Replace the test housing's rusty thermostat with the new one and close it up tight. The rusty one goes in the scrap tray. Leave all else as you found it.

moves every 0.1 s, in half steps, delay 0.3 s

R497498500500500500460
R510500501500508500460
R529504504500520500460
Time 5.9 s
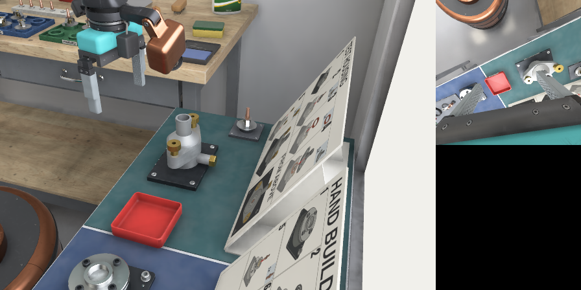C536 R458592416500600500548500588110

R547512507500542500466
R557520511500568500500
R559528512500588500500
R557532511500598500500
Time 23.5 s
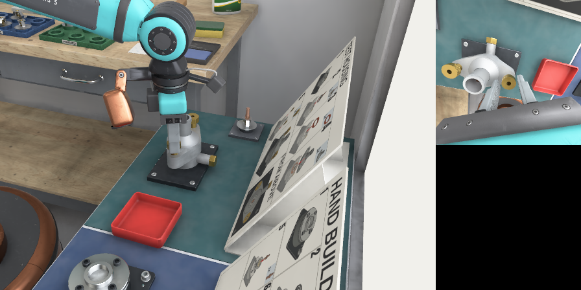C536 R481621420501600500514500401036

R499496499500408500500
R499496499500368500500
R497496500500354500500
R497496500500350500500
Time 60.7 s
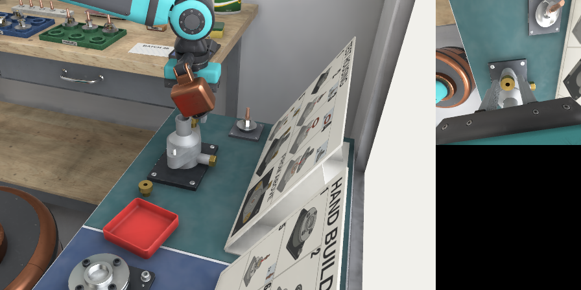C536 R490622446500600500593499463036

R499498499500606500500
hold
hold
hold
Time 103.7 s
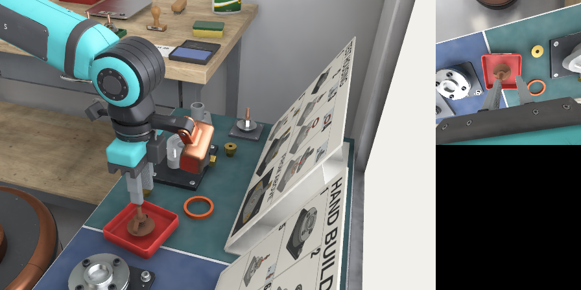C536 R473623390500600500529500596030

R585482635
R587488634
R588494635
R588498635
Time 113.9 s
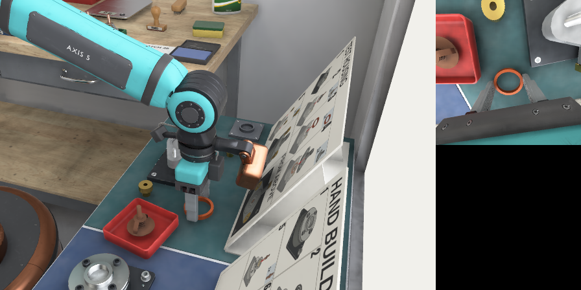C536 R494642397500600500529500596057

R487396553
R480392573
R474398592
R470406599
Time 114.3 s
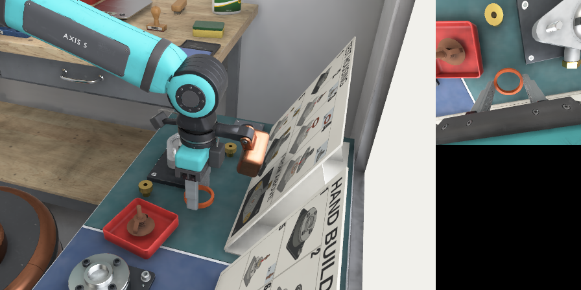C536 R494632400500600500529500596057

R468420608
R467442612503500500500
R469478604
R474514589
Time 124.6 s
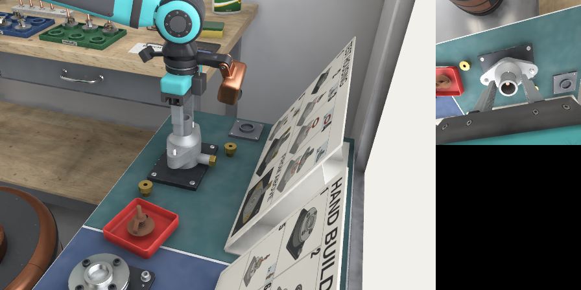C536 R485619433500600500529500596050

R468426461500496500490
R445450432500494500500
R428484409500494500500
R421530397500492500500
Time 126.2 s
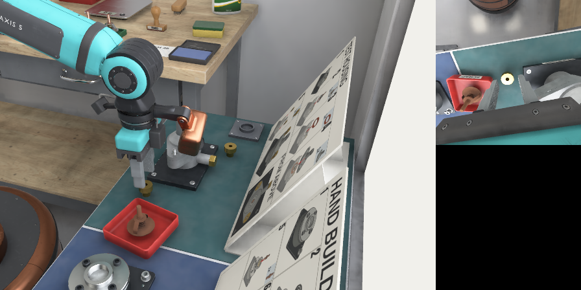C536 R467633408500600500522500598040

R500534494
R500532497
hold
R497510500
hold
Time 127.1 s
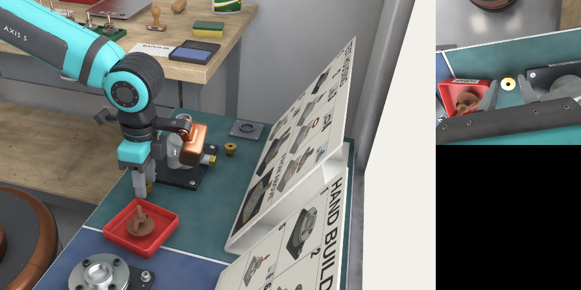C536 R467639408500600500522500598040

hold
hold
R500496500
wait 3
R497498500
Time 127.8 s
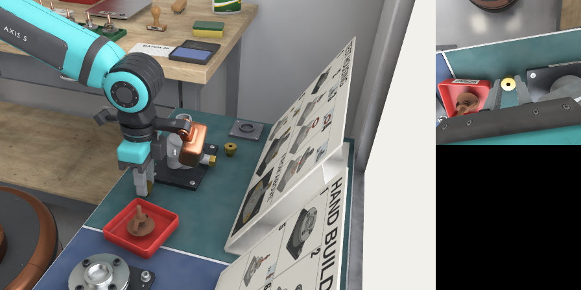C536 R467639408500600500522500598027

hold
R497494500500498500500
R497474503500488500500
R497454506500472500500
R500438508500444500500
R506432511500418500500
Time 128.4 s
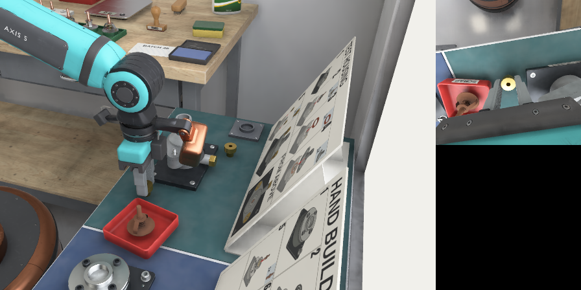C536 R467639408500600500520500598027

R513434512500400500500
R519438515500392500500
R524444519500390500500
R528448523501388501500
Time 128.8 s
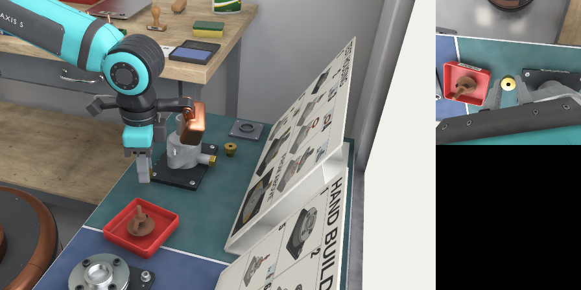C536 R468629409500600500484500599027

R530450527501388501500
R533454529500388500500
R537458533500392500500
R537466536500398500500
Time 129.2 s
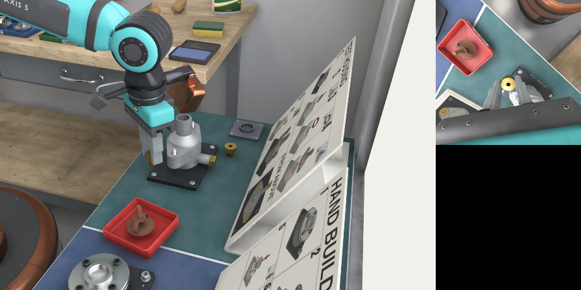C536 R473621412500600500431500572027

R534486533500422500500
R525502525500450500500
R515510516
hold
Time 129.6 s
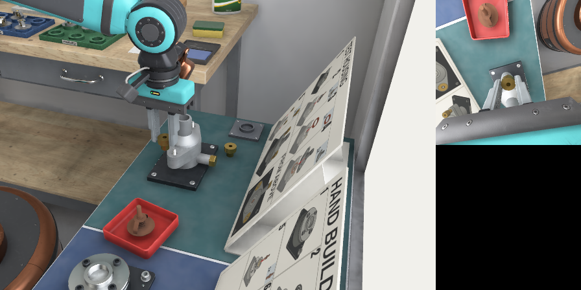C536 R478616417500600500403500524027

hold
hold
hold
R499506499
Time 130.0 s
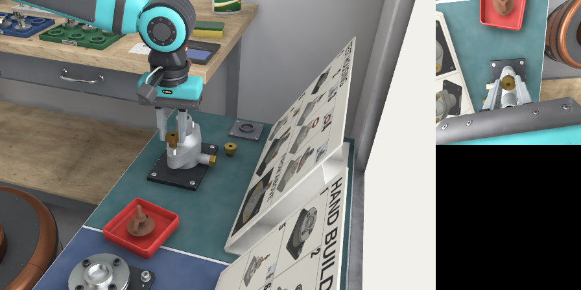C536 R481617420500600500401500514027

R500514500
R500520500
R499518501
R497510500
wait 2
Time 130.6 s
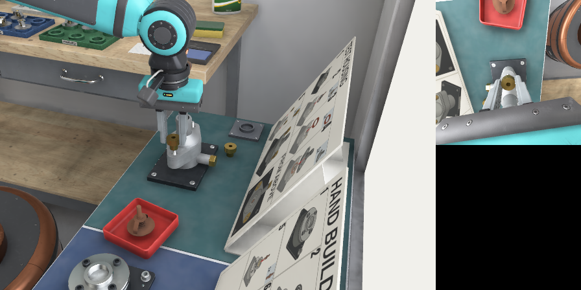C536 R481620420500600500401500514027

hold
hold
R497496500500544500500
R497498500500588500500
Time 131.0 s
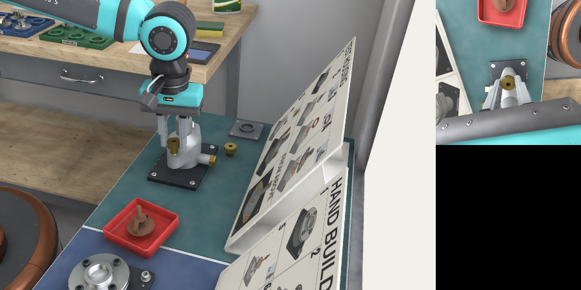C536 R481621420500600500401500514027

R497498500500626500500
R497498500501642499500
R497498500501646499500
R497498500500648500500
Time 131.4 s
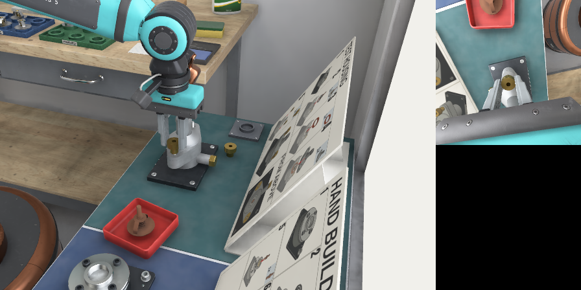C536 R481621420500600500412500547027

R497498500500648500500
R497498500500648500500
R497498500500650500500
R497498500500650500500
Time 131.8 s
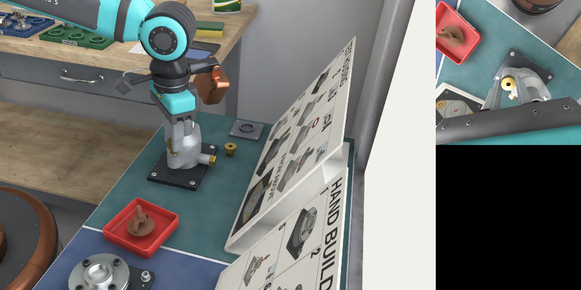C536 R481621420500600500472500596027

R497498500500650500500
R499498501500648500500
R499498501500648500500
R499498501500648500500
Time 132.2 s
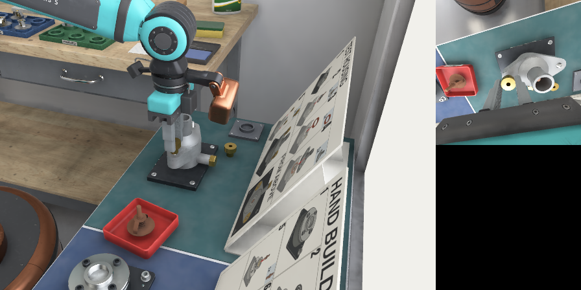C536 R481621420500600500550500586027

R499498501500648500500
R499498501500648500500
R500496500500648500500
R500496500500650500500
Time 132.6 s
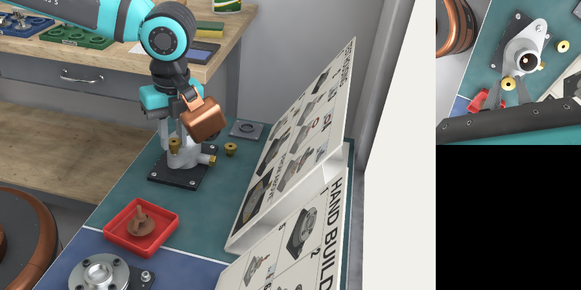C536 R481621420500600500597500524027

R500496500500650500500
R499496501500650500500
R499496501500648500500
R499496501500640500500
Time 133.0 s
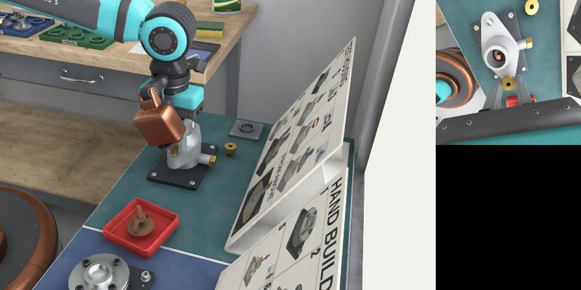C536 R481621420500600500584500446027

R499496501500604500500
hold
hold
hold
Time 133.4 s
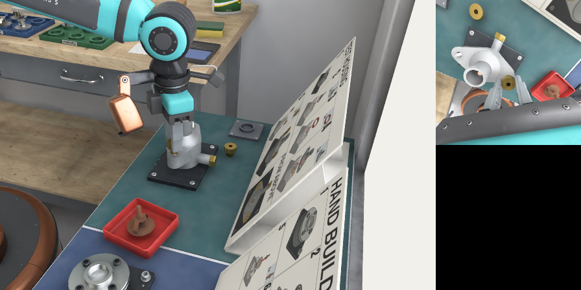C536 R481621420500600500525500403027

R499496501500502500500
hold
hold
R497496500
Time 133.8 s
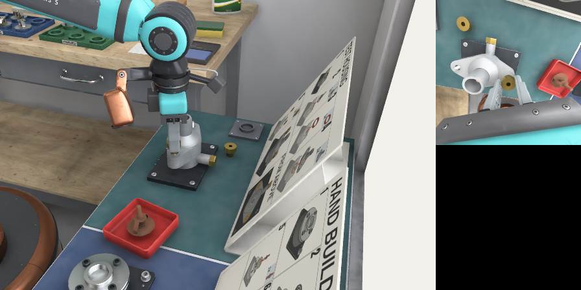C536 R481621420500600500514500401027

hold
hold
hold
R497496500500500500500
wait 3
R497496500500492500514
R497498500500458500509
R497498500500416500500
R500498500500380500500
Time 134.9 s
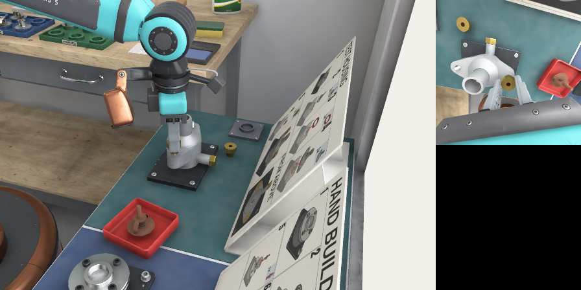C536 R481621420500600500514500401027

R500498500500362500500
R499496499500354500500
R497498500500350500500
R496498499500348500500
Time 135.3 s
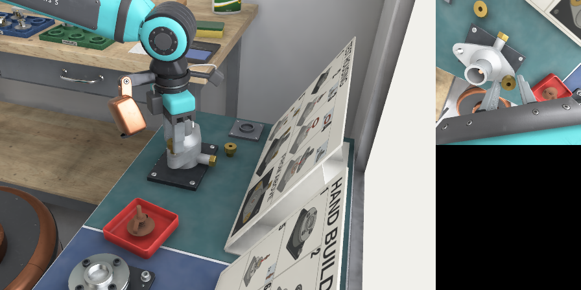C536 R481621420500600500562500422036

R497498500501348499500
R497496500501348499500
R497496500500348497500
R497496500500348497500
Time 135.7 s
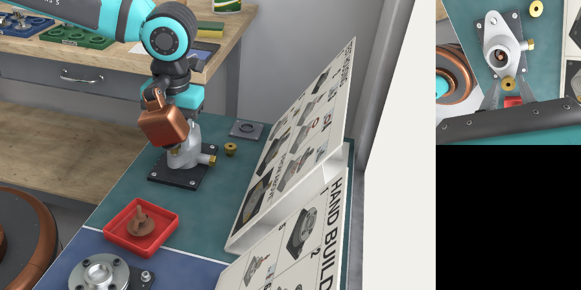C536 R481621420499600500600501491036

R497496500500348497500
R497496497500348500500
R497498497500348500500
R497498497500348500500
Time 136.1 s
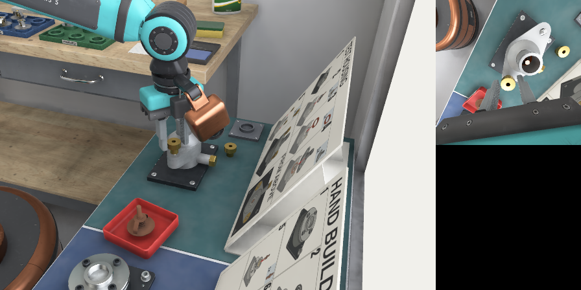C536 R481621420500600500574500567036

R499498499500348500500
R497496500501348499500
R499496499500348500500
R499496499500348500500
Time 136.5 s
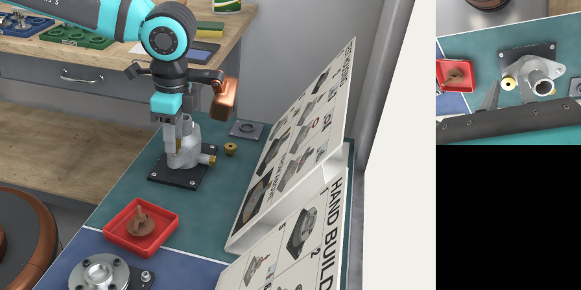C536 R481621420500600500501500600036

R499498499500348500500
R499498499500348500500
R496498499501348501500
R496496499500348500500
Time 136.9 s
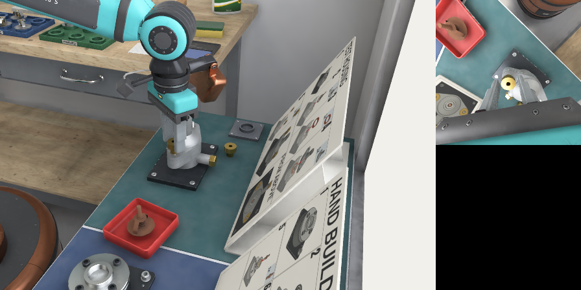C536 R481621420500600500427500569036

R497496500500348500500
R497496500500348500500
R497498500500348500500
R497498500500348500500
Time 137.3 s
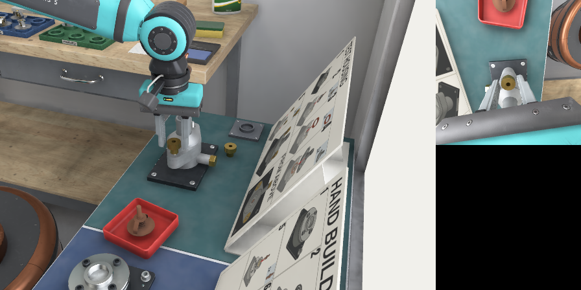C536 R481621420500600500400500493036

R499496499500352500500
R499496499500386500500
R499496499499430501500
hold
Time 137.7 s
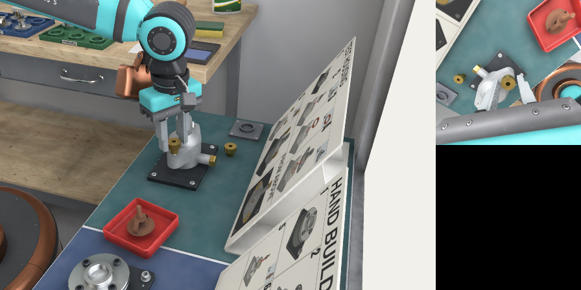C536 R481621420501600500437501422036

hold
hold
hold
R497498500500546500464
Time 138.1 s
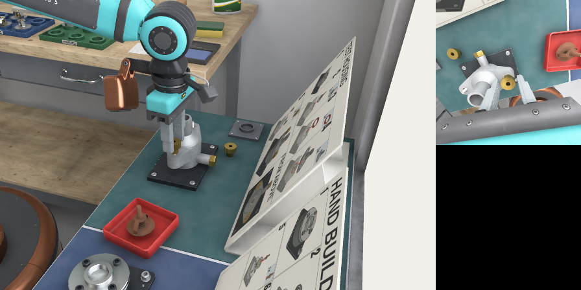C536 R481621419500600500463500407036

R497498500500592500500
R496498499500632500500
R496498499501646499500
R496498499500650500500
R496498499500652500500
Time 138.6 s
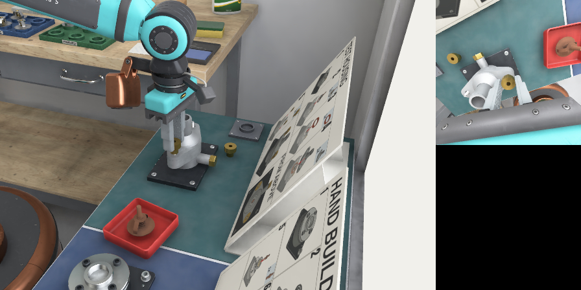C536 R481621420500600500440499420027

R496498499500652500500
R496498499500652500500
R496498499500652500500
R496498499500652500500
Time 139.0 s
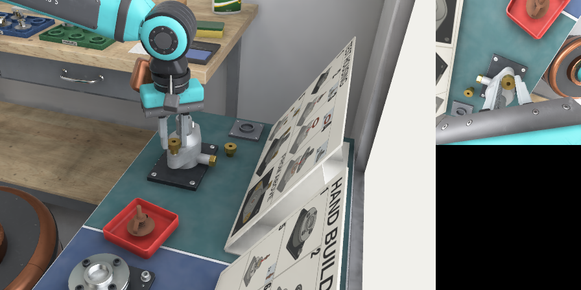C536 R481621420500600500401500488027

R496498499500652500500
R496498499500652500500
R497498500500652500500
R497498500500652500500
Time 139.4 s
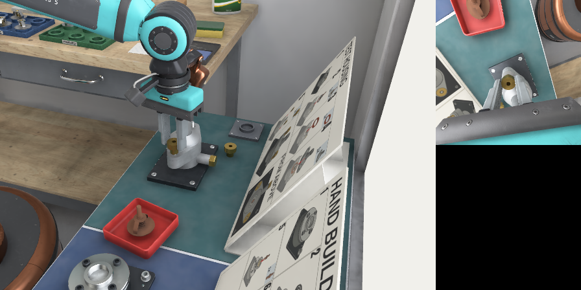C536 R481621420500600500424500565027

R497498500500652500500
R497498500500652500500
R497498500500652500500
R496498499500652500500
